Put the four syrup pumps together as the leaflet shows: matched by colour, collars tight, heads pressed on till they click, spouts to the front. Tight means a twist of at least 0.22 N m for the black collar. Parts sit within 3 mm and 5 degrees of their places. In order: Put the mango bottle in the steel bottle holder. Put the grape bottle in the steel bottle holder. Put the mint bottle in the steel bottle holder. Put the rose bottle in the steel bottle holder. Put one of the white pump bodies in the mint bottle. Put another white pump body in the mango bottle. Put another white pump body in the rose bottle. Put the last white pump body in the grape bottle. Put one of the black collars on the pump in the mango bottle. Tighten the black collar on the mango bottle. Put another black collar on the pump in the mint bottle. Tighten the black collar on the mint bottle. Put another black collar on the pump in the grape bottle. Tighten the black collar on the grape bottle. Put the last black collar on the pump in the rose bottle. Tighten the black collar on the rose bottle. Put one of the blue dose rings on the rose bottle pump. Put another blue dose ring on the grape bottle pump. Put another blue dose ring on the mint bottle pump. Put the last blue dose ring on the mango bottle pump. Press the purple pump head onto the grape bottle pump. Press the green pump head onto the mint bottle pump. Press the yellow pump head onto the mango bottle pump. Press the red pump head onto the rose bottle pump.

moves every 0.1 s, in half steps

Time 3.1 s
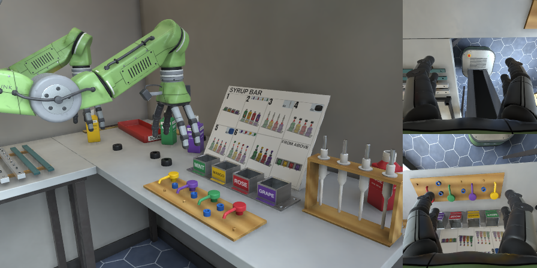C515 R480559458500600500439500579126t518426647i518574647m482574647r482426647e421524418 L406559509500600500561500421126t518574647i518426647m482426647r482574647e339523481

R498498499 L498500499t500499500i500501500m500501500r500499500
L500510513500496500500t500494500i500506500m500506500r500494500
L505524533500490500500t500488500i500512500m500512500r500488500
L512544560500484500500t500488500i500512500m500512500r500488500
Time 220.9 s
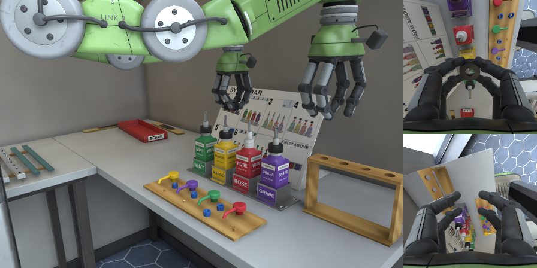C515 R558531395500600500410500456032t518476646i518524646m482524646r482476647e486494380 L524542479498600500416498446015t519515646i518484646m482484645r482516645e450502467

L571510450501476496500t499490496i501515494m501514495r501485494
L547514468501484496500
L521516485499492496500
L503514497i501515494m501514495r501486495
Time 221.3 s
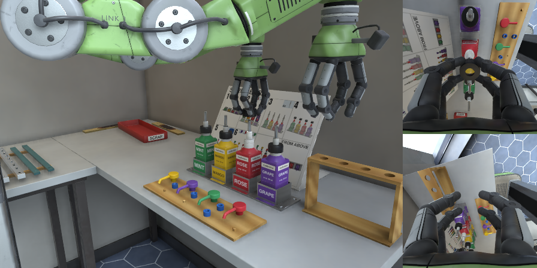C515 R558531395500600500410500456032t518476646i518524646m482524646r482476647e486494380 L533546473499600500422499437015t519515646i518484646m482484645r482516645e459502464

L495508503
L495504503
hold
hold
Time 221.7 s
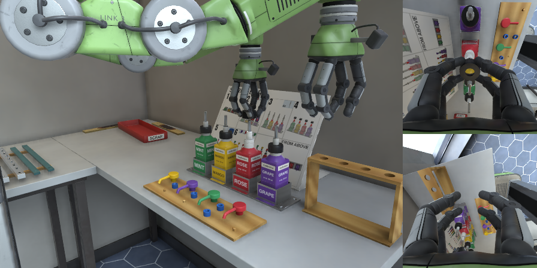C515 R558530395500600500410500456032t518476646i518524646m482524646r482476647e486494380 L533547473500600500422500437015t519515646i518484646m482484645r482517646e458503464

Lt499491497i501514495m501513495r501486495
hold
hold
L495498503i501514495m501513496r501487495
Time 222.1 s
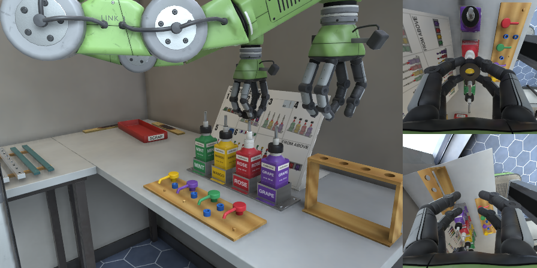C515 R558531395500600500410500456032t518476646i518524646m482524646r482476647e486494380 L533547473500600500422500437015t519515646i518484646m482484645r482517646e458504464

L494498505t499492497i501513495m501512496r501488496
Li501512495m501511496r501489496
Lt499493497i501511496m501510496r501489496
Li501510496m501509496r501490496
L496500499500498500500i501510496m501509497r501490496
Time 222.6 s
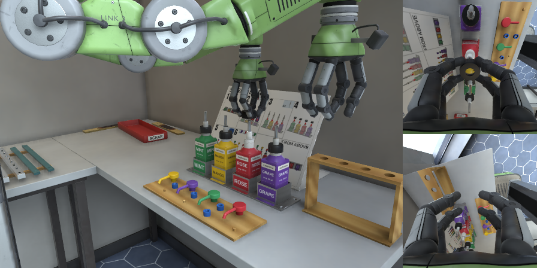C515 R558531395500600500410500456032t518476646i518524646m482524646r482476647e486494380 L533547473500600500422500437015t519515646i518484646m482483645r482517646e458504464

L496508499500490500500i501510496m501509497r501490496
L496520499500484500500t498492497i501512495m501511496r501488496
L498532499i501514494m501513495r501487495
L498542499t499491496i501514494m501513495r501487495
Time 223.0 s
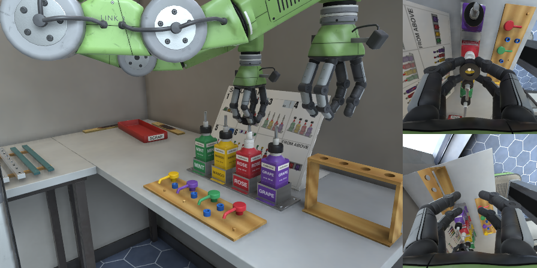C515 R558531395500600500410500456032t518476646i518524646m482524646r482476647e486494380 L533552473499600500427500432015t519515646i518484646m482483645r482517645e458506464

L498548501i501513495m501512495r501487495
L496550501i501513495m501512495r501487495
L496544501i501514495m501513496r501486495
L496536501501510498500t499490496i501516494m501515495r501485494
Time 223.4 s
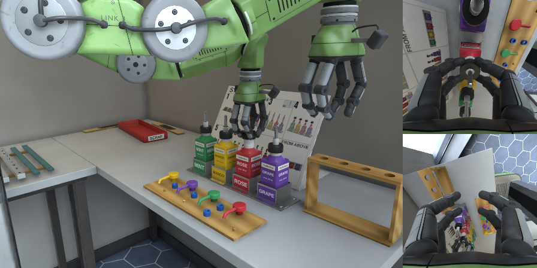C515 R558531395500600500410500456032t518476646i518524646m482524646r482476647e486494380 L533563473499600500426500432015t519515646i518484646m482483645r482517645e457510464

L498520501501550498500t499489495i501516493m501515494r501484493
L496506501498592499500i501516493m501515494r501484493
L496502501498610499500t498490496i501515494m501514495r501485494
L498502501500614500500i502516494m502515495r502485494
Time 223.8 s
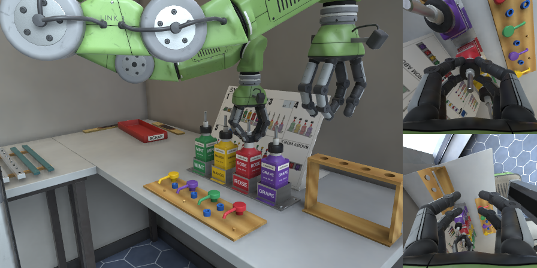C515 R558530395500600500410500456032t518476646i518524646m482524646r482476647e486494380 L533564473500600500400500492014t519515645i518484645m482484645r482517645e456510464

L498502501500614500500t498489496i502516494m502515494r502484494
L496502501500614500500i502516494m502515494r502484494
L496502501500614500500i502516494m502515494r502484494
L498502501500614500500i502516494m502515494r502484494
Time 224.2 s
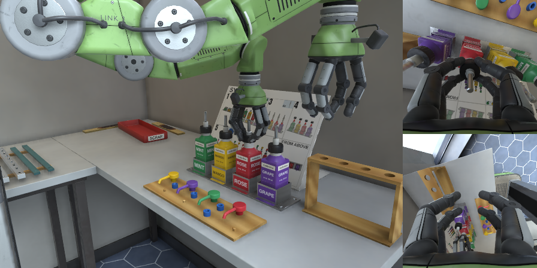C515 R558531395500600500410500456032t518476646i518524646m482524646r482476647e486494380 L533564473500600500428500570014t519515646i518484646m482484645r482517645e456509464

L498502501500614500500i502515494m502514494r502485494
L496502501500616500500t499490496i502515494m502514495r502485494
L496502499500616500500i502515494m502514495r502486494
L498502499500614500500i502515495m502514495r502486495
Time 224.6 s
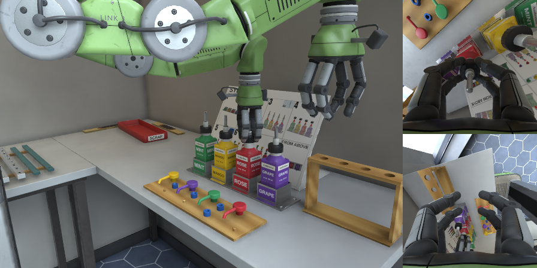C515 R558530395500600500410500456032t518476646i518524646m482524646r482476647e486494380 L533564473500600500506500600015t519515646i518484646m482484645r482517645e456507464

L498502501500614500500i502515495m502514495r502486495
L496502501500614500500i502515494m502514495r502485494
L496502499500614500500i502515494m502514495r502485494
L498502499500614500500i502515494m502513495r502486495
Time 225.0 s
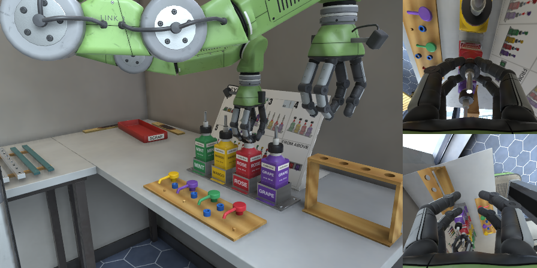C515 R558530395500600500410500456032t518476646i518524646m482524646r482476647e486494380 L533564473500600500579500561015t519515646i518484646m482484645r482517645e456504464

L498502501500614500500i502514494m502513495r502486495
L496502501500614500500i502514494m502513495r502486495
L496502499500616500500i502514494m502513495r502486495
L496502499500616500500i502514495m502513495r502486495
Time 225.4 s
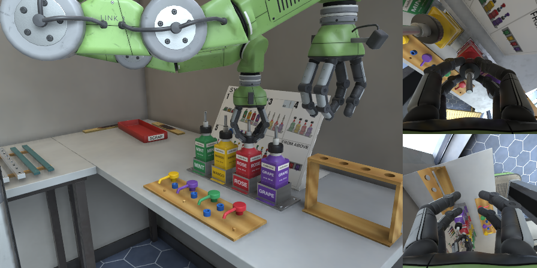C515 R558531395500600500410500456032t518476646i518524646m482524646r482476647e486494380 L533565473500600500598500481015t519515646i518484645m482484645r482517645e456501464

L496502501500614500500i502515494m502514495r502485494
L496502501500614500500i502515494m502514495r502485494
L496502499500614500500i502515494m502514495r502485494
L496502499498614499500i502515495m502514495r502486495
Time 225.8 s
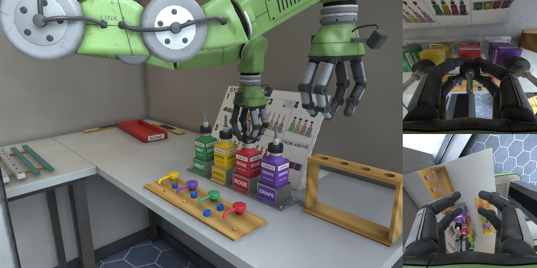C515 R558530395500600500410500456032t518476646i518524646m482524646r482476647e486494380 L533565473500600500550500413015t519515646i518484646m482484645r482517645e456499464

L498502501498614499500i502515495m502514495r502486495
L496502501500614500500t498490496i502515495m502514495r502486495
L496502501500614500500i502515494m502514495r502486495
L496502499500604500500i502515494m502514495r502486495
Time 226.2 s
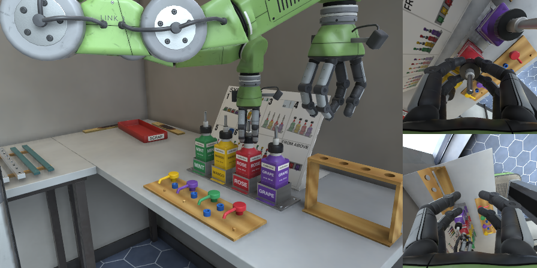C515 R558530395500600500410500456032t518476646i518524646m482524646r482476647e486494380 L533565473500600500478500402015t519515646i518484646m482484645r482517645e456496464

L498502501500562500500i502514494m502513495r502486495
L496502501500522500500i502514494m502513495r502486495
Li502514494m502513495r502486495
Li502514495m502513495r502486495
Lt499493497i502510496m502510496r502490496
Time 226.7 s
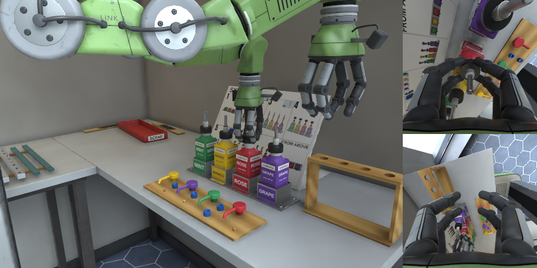C515 R558530395500600500410500456032t518476646i518524646m482524646r482476647e486494380 L533565473501600500452500412015t519515646i518484646m482484645r482517645e456495464

L496502501499496502500t500498499i500503499m500503499r500497499
L496502501499494502500t500501500i500499500m500499500r500501500
L496500501500492500500t500501500i500499500m500499500r500501500
L496500501500488500500t500502500i500498500m500498500r500502500
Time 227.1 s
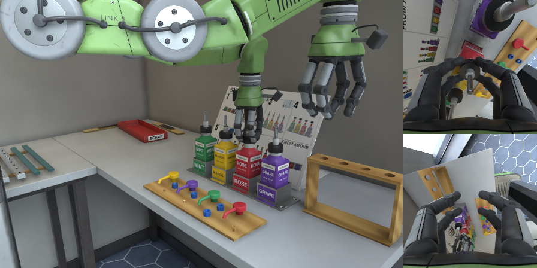C515 R558531395500600500410500456032t518476646i518524646m482524646r482476647e486494380 L533565473500600500455500411018t519517646i518483646m482482645r482518646e456495464

L498500501500478500500t500502500i500498500m500498500r500502500
L498500501500460500500t499507500i500493500m500493500r500507500
L498498501500426500500t499509501i500491501m500491501r500509501
L496498499500396500500m500493501r500509501
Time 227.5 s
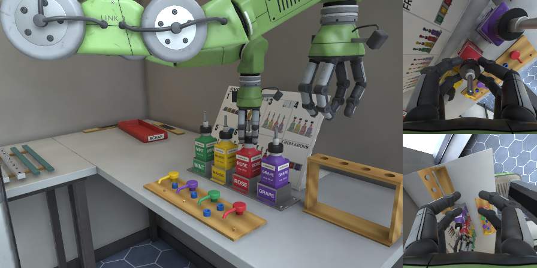C515 R558531395500600500410500456032t518476646i518524646m482524646r482476647e486494380 L533565473500600500478500403026t519521646i518479646m482478646r482522646e456497464

L496496499500384500500i500496501m500497501r500503501
L496498501500382500500t500501500i500499500
L498498501502382501500
L498498499502382501500
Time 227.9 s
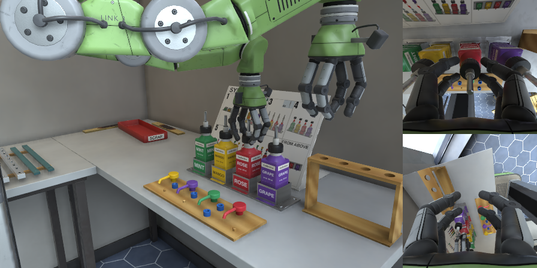C515 R558530395500600500410500456032t518476646i518524646m482524646r482476647e486494380 L533565473499600500568500427037t518527647i518473647m482473647r482527647e456500464

L498498499501384498500
L496500501501384498500
L496500501500382500500
L498498499500382500500
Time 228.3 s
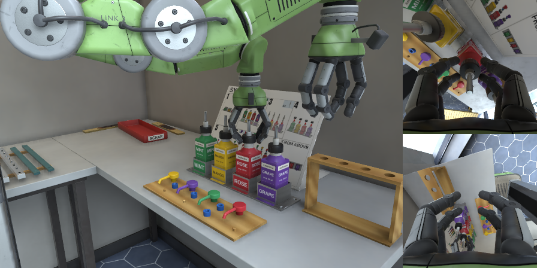C515 R558531395500600500410500456032t518476646i518524646m482524646r482476647e486494380 L533565473500600500600500495037t518527647i518474647m482473647r482527647e456504464

L498498501500382500500
L498498501500382500500
L498498501500382500500
L496498499500382500500
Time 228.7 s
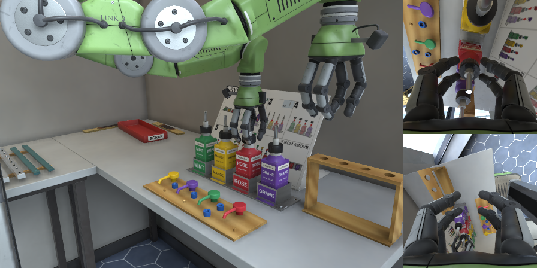C515 R558531395500600500410500456032t518476646i518524646m482524646r482476647e486494380 L533565473500600500566500575037t518527647i518474647m482473647r482527647e456507464

L498498501500384500500
L498498501500384500500
L496498501500382500500
L496498499500382500500
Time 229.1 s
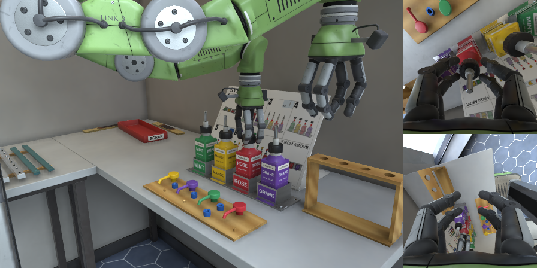C515 R558531395500600500410500456032t518476646i518524646m482524646r482476647e486494380 L533565473500600500473500596037t518527647i518473647m482473647r482527647e456509464

L498498499500382500500
L498498499500384500500
L498498501500382500500
L498498501500382500500
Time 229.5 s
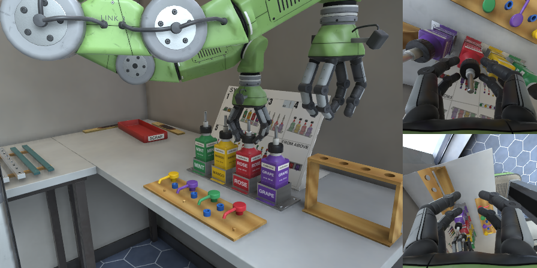C515 R558531395500600500410500456032t518476646i518524646m482524646r482476647e486494380 L533565473500600500413500550037t518527647i518473647m482473647r482527647e457511464

L496498501500382500500
L496498501501382498500
L498498501501384498500
L496498501500394500500
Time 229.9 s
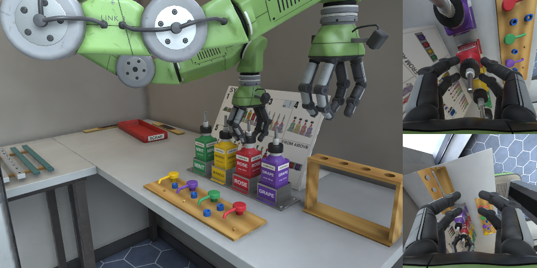C515 R558531395500600500410500456032t518476646i518524646m482524646r482476647e486494380 L533564473500600500411500454037t518527647i518473647m482473647r482527647e456513464

L496498501500436500500
L498498499
hold
hold
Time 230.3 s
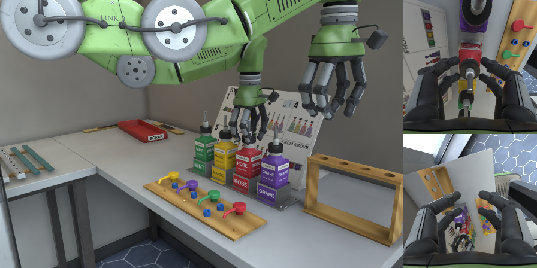C515 R558531395500600500410500456032t518476646i518524646m482524646r482476647e486494380 L533564473500600500428500431037t518527647i518473647m482473647r482527647e457513464

L496498501500504500500t500497500i500503500m500503500r500496500
L496500501500506500500t500491500i500509500m500509500r500491500
L498500501500508500500t500496499i500505499m500506499r500494499
L498500501500516500500t500487496i500519494m500519494r500481494
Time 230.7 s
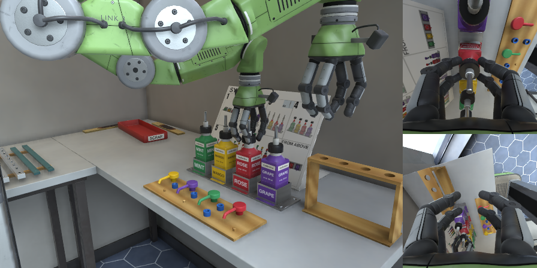C515 R558531395500600500410500456032t518476646i518524646m482524646r482476647e486494380 L533565473500600500425500434025t518520646i518479646m482479647r482521647e457513464

L498500501500552500500t500497500i500503500m500503500r500497500
L498502501500590500500t500496499i500507498m500507498r500493498
L496502499500608500500t500486495i500521492m500520492r500479491
L496504499500612500500t500476488i500535481m500534481r500464480
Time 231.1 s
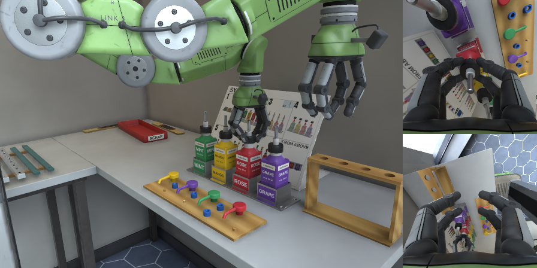C515 R558530395500600500410500456032t518476646i518524646m482524646r482476647e486494380 L533565473500600500401500485018t519517645i518483645m482484645r482517645e457513464

L498502501500612500500t500476488i500534481r500465480
L498502501500612500500t499479489i500532482m500531483r500468482
L496502499500612500500t499481491i500530484m500529485r500470484
L496502501499612502500t499482492i500529485m500527486r500471485
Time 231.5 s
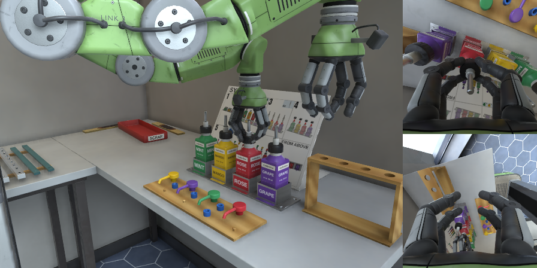C515 R558531395500600500410500456032t518476646i518524646m482524646r482476647e486494380 L533565473500600500423500564015t519516645i518484645m482485645r482516645e456512464

L496502501499612502500i500528485
L496502501500612500500t499483492i500527486m500526487r500472486
L496502501500612500500
L496502501500612500500m500525487r500473486
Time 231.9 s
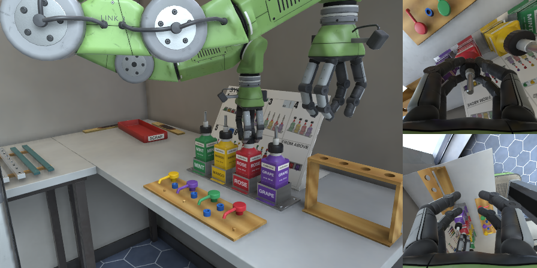C515 R558531395500600500410500456032t518476646i518524646m482524646r482476647e486494380 L533565473500600500497500600015t519516645i518484645m482485645r482516645e456510464

L496502501500612500500
L498502501500612500500
L498502501500612500500
L496502501500612500500
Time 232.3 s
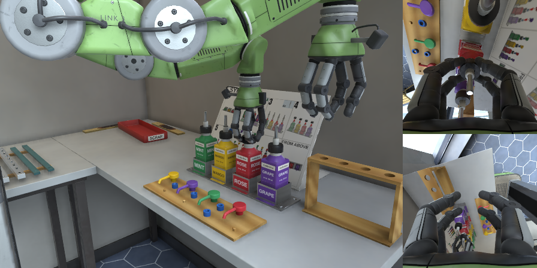C515 R558530395500600500410500456032t518476646i518524646m482524646r482476647e486494380 L533565473500600500573500569015t519516645i518484645m482485645r482516645e456508464

L496502501500612500500
L498502501500612500500
L498500501500612500500
L498500501500612500500
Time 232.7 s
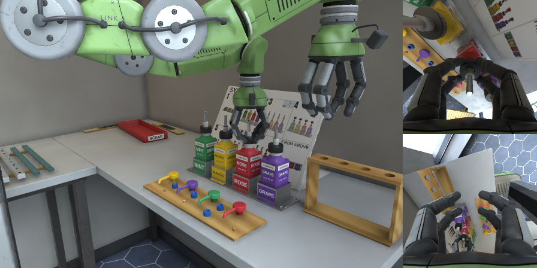C515 R558531395500600500410500456032t518476646i518524646m482524646r482476647e486494380 L533565473500600500600500491015t519516645i518484645m482485645r482516645e456506464

L498502501500612500500
L498502501500612500500
L498502501500612500500
L498502499498612499500
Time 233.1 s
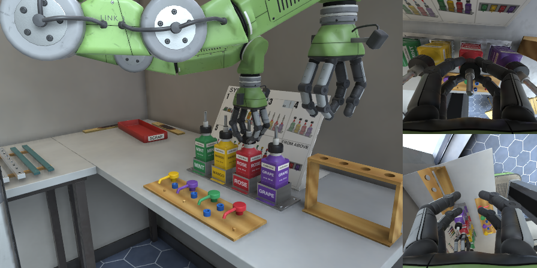C515 R558530395500600500410500456032t518476646i518524646m482524646r482476647e486494380 L533565473499600500560501420015t519516645i518484645m482485645r482516645e456503464

L498502499498612499500
L498502501500612500500i501527487m501525488r501473487
L496502501500612500500i501527487m501525488r501473487
L496502499498604499500i501527487m501525488r501473487
